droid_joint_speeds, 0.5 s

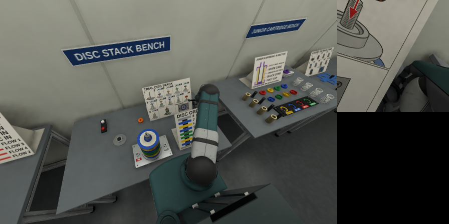R joints 34 71 72 0 0, 642 -374 -3, 0 0 -100, 83 -56 0, 26, tips 15 18 108, 16 75 108, 6 43 71. Torso joints 685. Base. Camera 10 147 850, 58 -21 -79, -34 -94 0

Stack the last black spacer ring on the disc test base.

[0.11, -0.28, 0.37, -0.09, -0.01, 0.89, 0.001, 0.006, -0.005, 0.001, -0.009, -0.004, 0.000, 0.000, -0.007, 0.000, 0.000, 0.000, 0.000]
